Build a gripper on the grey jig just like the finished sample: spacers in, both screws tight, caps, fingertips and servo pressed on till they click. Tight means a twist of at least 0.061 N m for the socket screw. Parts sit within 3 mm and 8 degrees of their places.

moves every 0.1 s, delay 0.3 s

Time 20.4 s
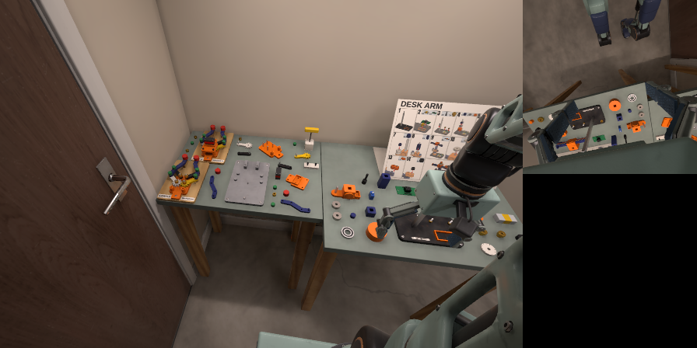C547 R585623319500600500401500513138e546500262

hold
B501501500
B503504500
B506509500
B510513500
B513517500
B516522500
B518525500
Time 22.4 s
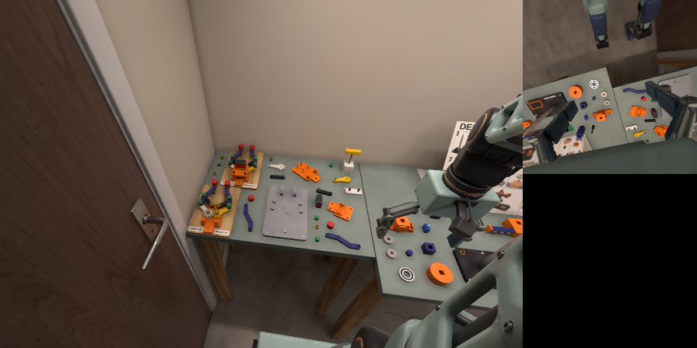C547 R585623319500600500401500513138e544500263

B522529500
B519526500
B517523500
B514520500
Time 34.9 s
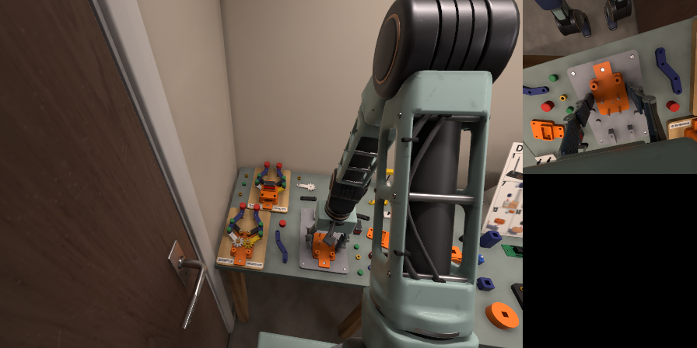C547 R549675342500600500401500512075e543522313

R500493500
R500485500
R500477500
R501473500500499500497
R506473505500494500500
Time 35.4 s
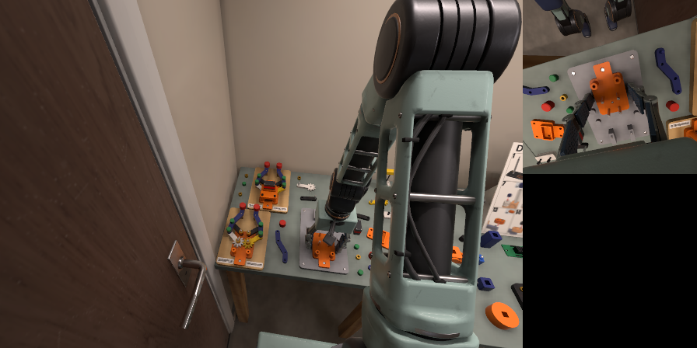C547 R549675342500600500401500512078e543522312

R512477510499488500495
R517486514499485500500
R518495516500483500497
R518500515500482500500
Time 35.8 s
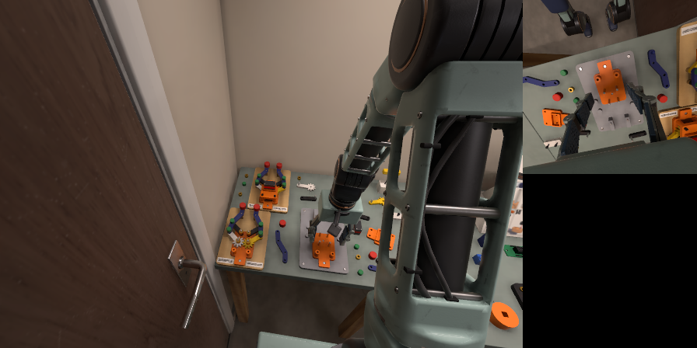C547 R550663343500600501400500508075e542515304

R519501515500482500496
R519501515500483500500
R518501515500483500496
R518501515500483500500
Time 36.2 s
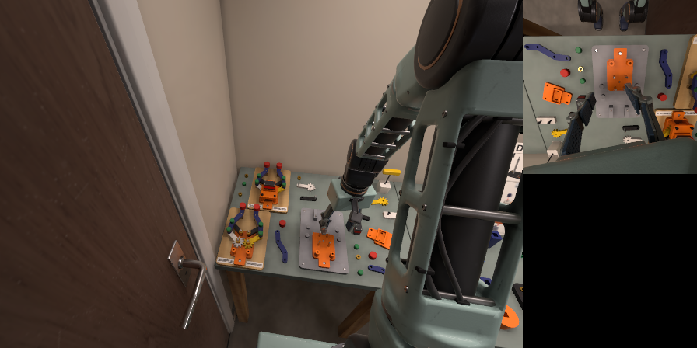C547 R558659350500600500401500483067e548515303

R518501515501482500496
R518501515501482500500
R518501515500483500497
R518500515500483500500
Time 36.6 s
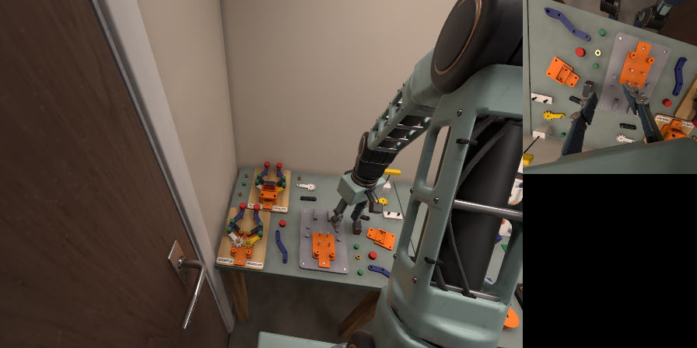C547 R565660355500600499408500461059e555519306

R518501516500482500496
R518501515501482500500
R518501515501483500496
R519501515500482499500e511510506
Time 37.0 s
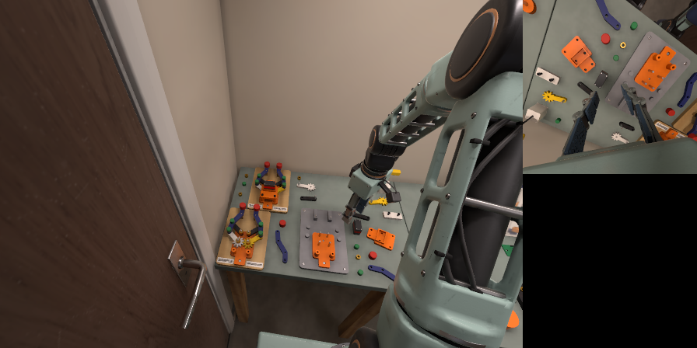C547 R574660363500600499424499435052e562522309

R519501516500482499496
R518501516501483500500
R519501515501483500497
R519501515500482500500
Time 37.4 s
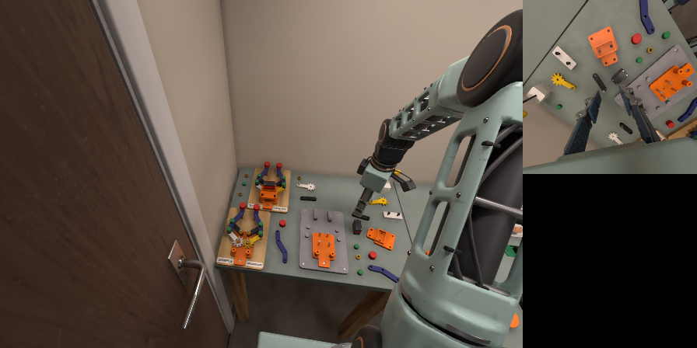C547 R581660369500600500442499419044e568527311

R517501516500482500496
R518501516501483500500
R518501515501483500496
R518503515500482500500
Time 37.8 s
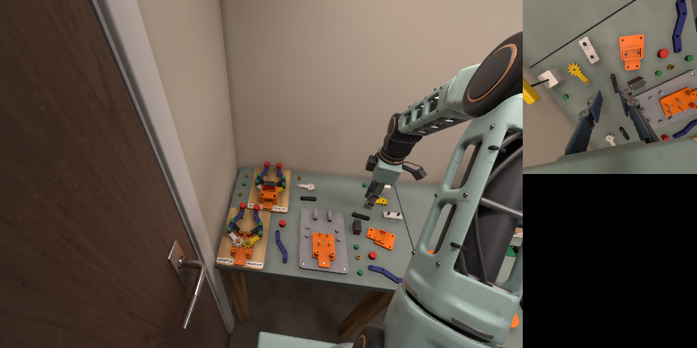C547 R590661377500600499469499405036e574533313

R518507514500483500500
R515516513501486500500
R512525510501489499500
R507528506500493499500
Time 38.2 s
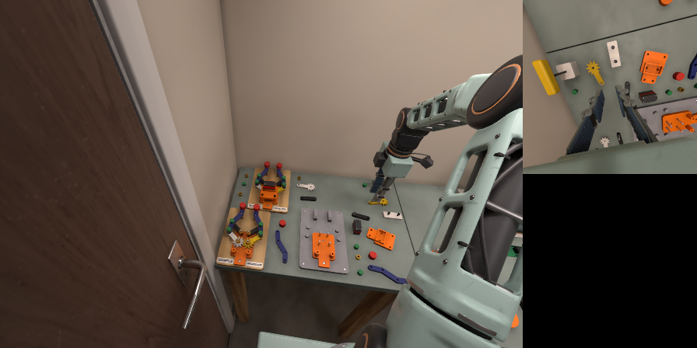C547 R596661383500600500492500400028e581539316

R502525503500498500503
R500519500501500500503
R500513500501500499503
R500507499501500499495
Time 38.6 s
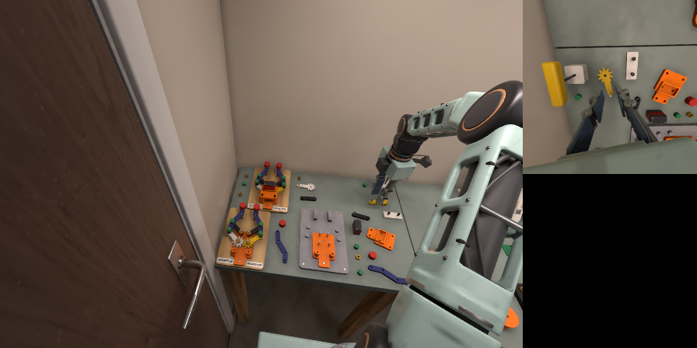C547 R603671388500600499513499401028e585550319

hold
R501500500500501500500
hold
hold
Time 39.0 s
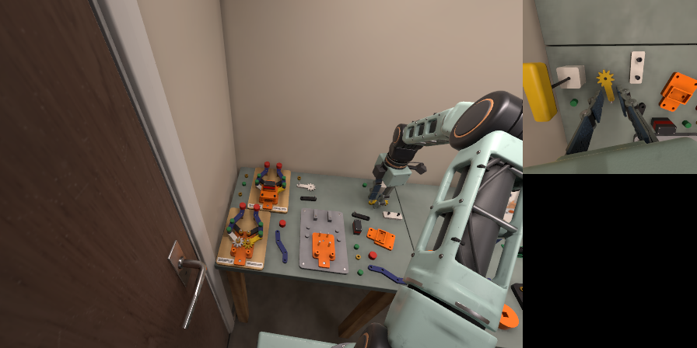C547 R603677388500600500513500401030e586553321

hold
R500499500500500500482
hold
R500500500
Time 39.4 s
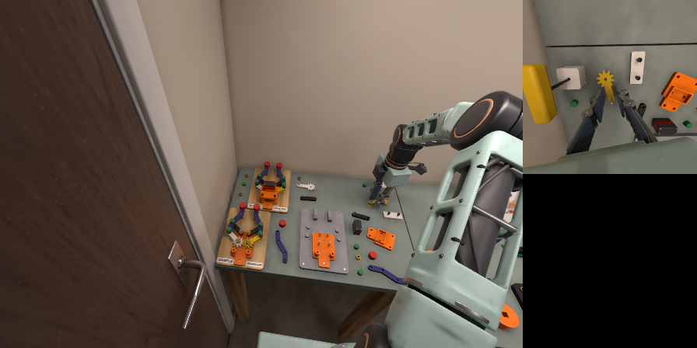C547 R603677388500600500512500401026e585553321

hold
hold
R500500500500500500495
hold
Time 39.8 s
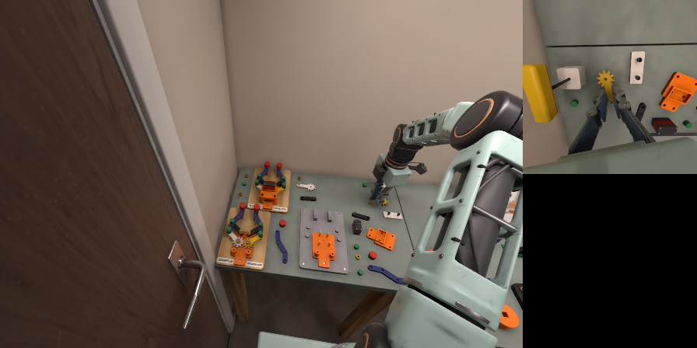C547 R603677388500600500513500401014e585553321

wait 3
R500493499
R500485499
R500477500
R500473500500501500500
R497471497500506500500
R493474493500512501500
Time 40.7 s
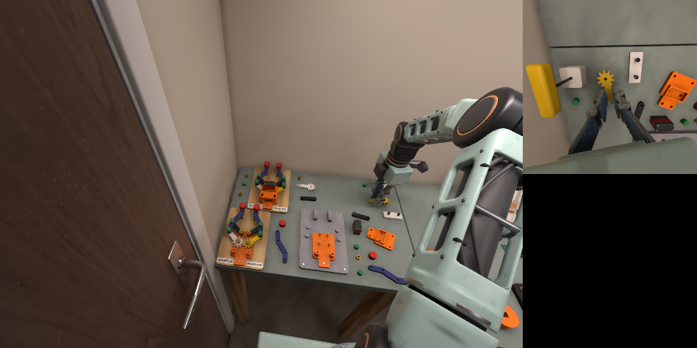C547 R603674388500600500513500401013e585551320

R490484491499516501500
R490491491499518500500
R490496491499518500500
R489498491500518500500
